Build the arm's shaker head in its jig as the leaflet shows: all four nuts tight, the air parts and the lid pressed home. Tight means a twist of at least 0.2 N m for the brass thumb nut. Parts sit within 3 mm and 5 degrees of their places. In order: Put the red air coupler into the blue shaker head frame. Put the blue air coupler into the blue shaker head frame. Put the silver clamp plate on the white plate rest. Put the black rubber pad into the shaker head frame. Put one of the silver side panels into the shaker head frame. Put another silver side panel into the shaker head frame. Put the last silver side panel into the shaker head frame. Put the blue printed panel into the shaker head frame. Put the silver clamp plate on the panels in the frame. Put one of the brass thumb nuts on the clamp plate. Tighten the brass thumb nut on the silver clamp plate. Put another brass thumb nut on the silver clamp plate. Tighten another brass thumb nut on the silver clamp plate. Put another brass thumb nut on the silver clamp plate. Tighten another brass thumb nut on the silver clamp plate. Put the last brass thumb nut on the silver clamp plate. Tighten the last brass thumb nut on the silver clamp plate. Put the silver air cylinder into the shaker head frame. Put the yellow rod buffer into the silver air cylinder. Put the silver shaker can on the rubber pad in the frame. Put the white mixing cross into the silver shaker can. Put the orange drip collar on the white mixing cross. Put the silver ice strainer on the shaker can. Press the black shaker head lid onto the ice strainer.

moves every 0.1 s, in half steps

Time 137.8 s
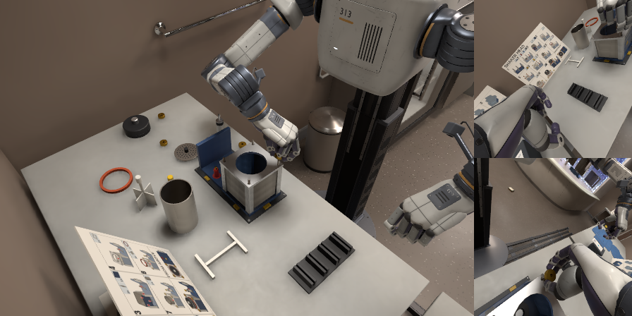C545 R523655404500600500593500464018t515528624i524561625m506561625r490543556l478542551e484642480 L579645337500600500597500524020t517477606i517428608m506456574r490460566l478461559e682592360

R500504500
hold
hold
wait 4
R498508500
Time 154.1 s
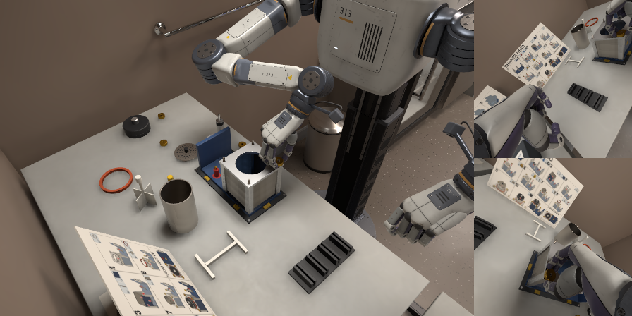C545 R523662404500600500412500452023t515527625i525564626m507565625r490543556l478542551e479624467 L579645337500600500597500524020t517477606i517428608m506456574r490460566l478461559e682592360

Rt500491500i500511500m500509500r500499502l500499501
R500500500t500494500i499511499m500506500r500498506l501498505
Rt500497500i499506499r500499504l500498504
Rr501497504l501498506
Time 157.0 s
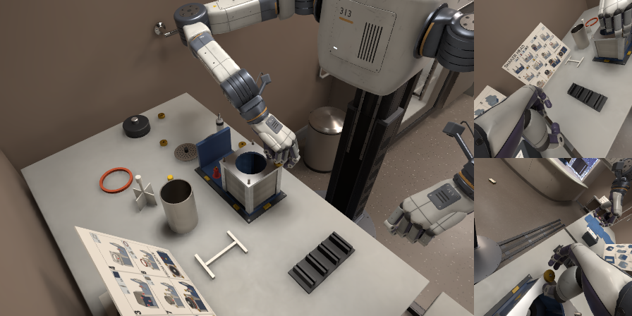C545 R523661404500600500586500449036t515521625i524572625m507572625r490540566l479539559e466606488 L579645337500600500597500524020t517477606i517428608m506456574r490460566l478461559e682592360

hold
R498502498
hold
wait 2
R500504500t500506500i500496500m500495500
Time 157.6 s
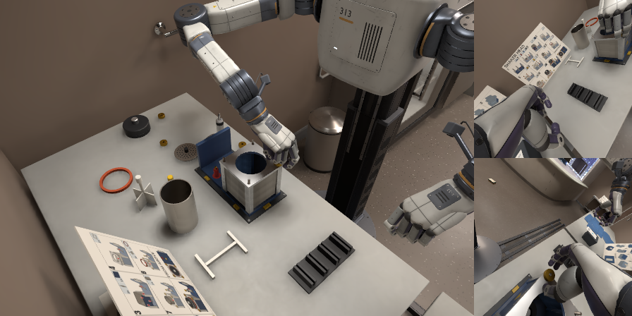C545 R522661404500600500586500449036t515521625i524572625m507572625r490540566l479539559e466606488 L579645337500600500597500524020t517477606i517428608m506456574r490460566l478461559e682592360

R500508500
R500508500t500506500i500496500m500495500
R500504500500506500500t500505500i500496500m500495500
R500502500500532500500t500505500i500496500m500495500
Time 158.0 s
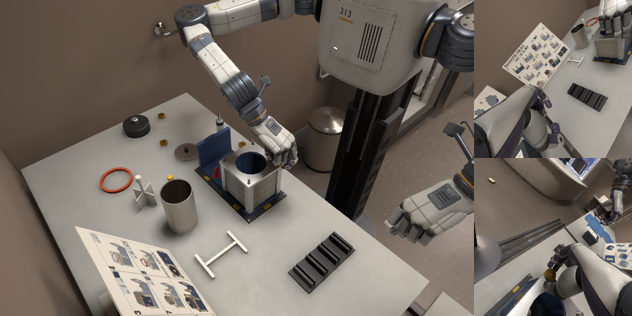C545 R522662404500600500586500448025t515527625i524568625m507567625r490540566l479539559e466607488 L579645337500600500597500524020t517477606i517428608m506456574r490460566l478461559e682592360

R500502502500562502500t500505500i500496500m500495500
R500502502500578502500t501501500i500498501m500499500
R500502502500582500500t503504499i500499500m500497499
R502502502500584498500t504509498i499497499m499495498r500500497l500501498
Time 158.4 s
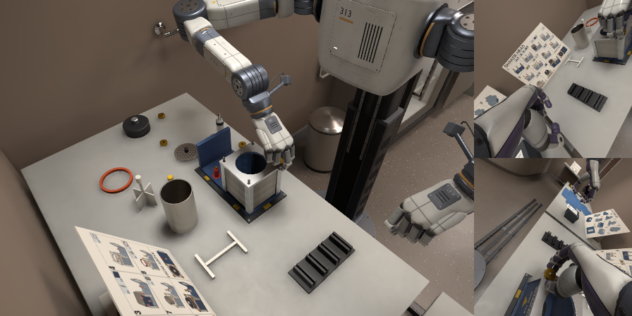C545 R522662404499600501557501418021t513529625i524565626m507565626r490540566l479539559e465604493 L579645337500600500597500524020t517477606i517428608m506456574r490460566l478461559e682592360

R502502502500586500500t503512496i499495498m499494497l501500497
R500500500500594500500t503511497m499493497r500500497l501501497
R498500498498602502500t505510497m499490496r500500497l501501497
R496500499498612502500t508510497i499498499m499489496r500500497
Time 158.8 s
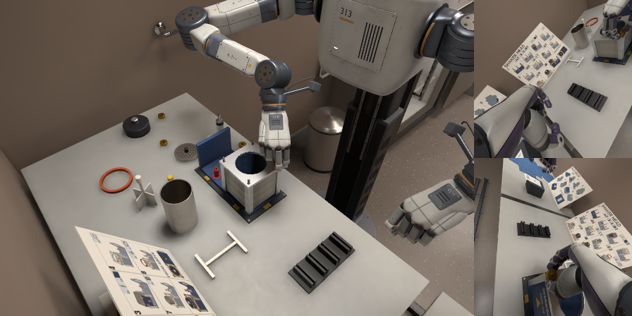C545 R523662404501600501500501400021t512530624i524563625m507569627r490540563l479539556e467611489 L579645337500600500597500524020t517477606i517428608m506456574r490460566l478461559e682592360

R494500499500620502500t503511497i499498499r500500497l500500498
R488502502502624502500r500500497l500500498e551544394
R483502507502620502500t499507498m496487495l500500498e550508392
R480502514503584504500r500501497l500501498e532486426
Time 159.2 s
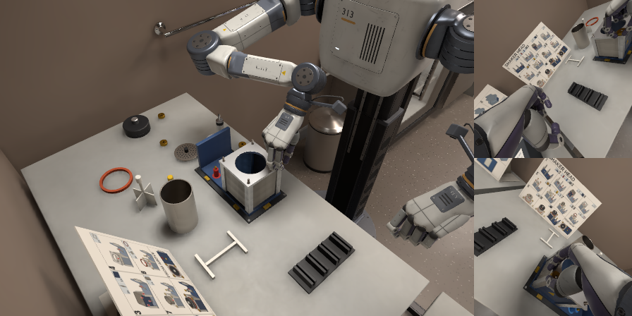C545 R525662401502600498422500437012t516539622i523561624m511570627r490540559l479540553e476619469 L580646336500600501597500524020t517477606i517428608m506456574r490460566l478461559e682592360

R479504520505540505500m495488496l500501498
Ri500499500
Rr500501499l500501499
Rm495490497
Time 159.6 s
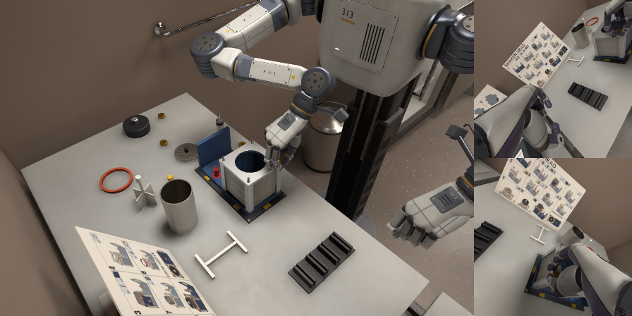C545 R525661401501600497414499449008t516541621i523560624m511567626r490541557l478541551e478618465 L579646336500600501597500524020t517477606i517428608m506456574r490460566l478461559e682592360

Rt500501500r499502499
Ri500499500
Ri501500500
R480508526t500494502i501504501m496494498r500499502l501499502e495494505
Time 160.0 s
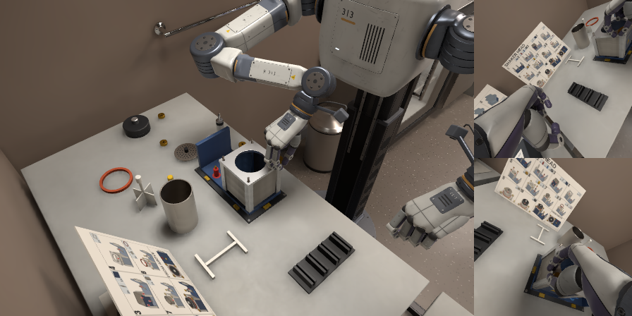C545 R525661401500600497414499449006t516542621i523559624m511567627r490543556l478542551e478617465 L579646336500600501597500524020t517477606i517428608m506456574r490460566l478461559e682592360

Rt499485503i501509501m496500498r500498507l501499503e492484503
R480508526t499481503i500511502m496504499r500498505l501498507e492478501
Ri500509501m495505499r500499504l501498506e492478501
Rr500500502l500499504e494480501
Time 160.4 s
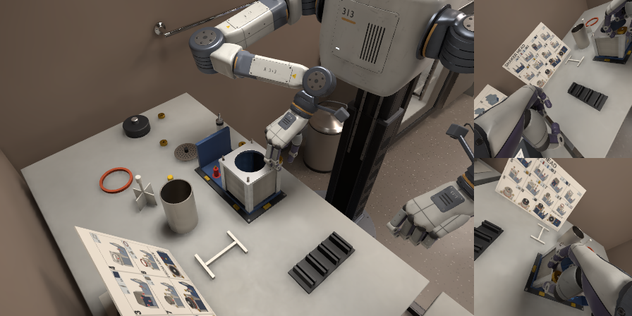C545 R525661402501600497414499449031t515524624i524568625m512572625r490540562l479539558e477614464 L580646336500600501597500524020t517477606i517428608m506456574r490460566l478461559e682592360

Rm493502499r500500502
R475508521r500500502l500500502e496490503
Rm492501500r500500502e495492505
Rm492501501r500500502
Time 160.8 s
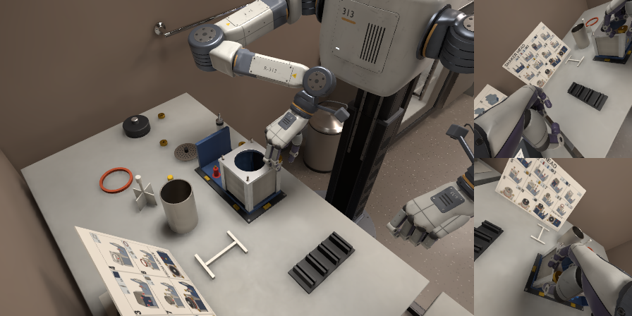C545 R525661401500600497414499449034t515522624i524570625m511571624r490540565l479539560e477611463 L580646336500600501597500524020t517477606i517428608m506456574r490460566l478461559e682592360

R475508522506508501500m492501501
Rm492502501r500500501
Rm492502501
Rt500505500i500496500m494497501
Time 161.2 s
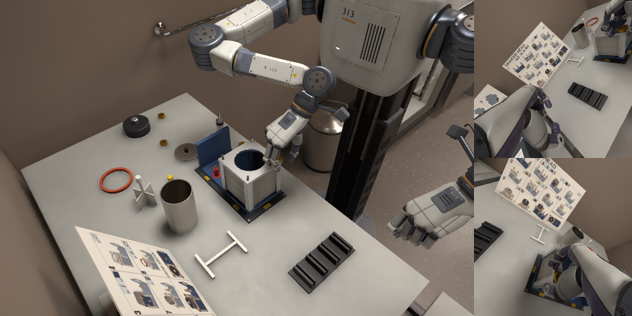C545 R525661401501600497414499449034t515522624i524571625m509570624r490540566l479539560e477611463 L580646336500600501597500524020t517477606i517428608m506456574r490460566l478461559e682591360

Rm496497501e495494505
Rt500505500i500495500m497497501
Rt500505500i500495500m498497501
Rt500504500i500495500m497496501e497494505
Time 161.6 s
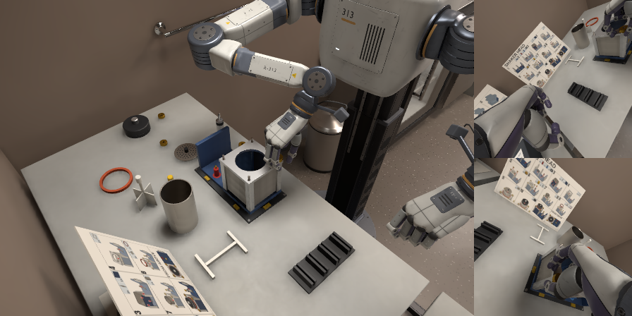C545 R525661401501600497414499450022t515529624i524565625m510566625r490540566l479539560e477610463 L579646336500600501597500524020t517477606i517428608m506456574r490460566l478461559e682592360

Rt500504500i500495500m496495500
Rt500504500i500495500m496494500
Rt500504500i500495500m496493500
Rt500504500i500495500
